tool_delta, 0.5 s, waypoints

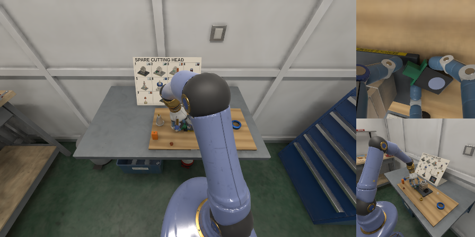R 32 605 477, 29 96 3, -81 23 53, 44, tips 0 -30 147, 26 15 147, -27 16 147. Base. Camera 647, 0 75 66, 100 0 0

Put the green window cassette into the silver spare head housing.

R500500500500500500491t500510499i495497499m504497499 B500500500
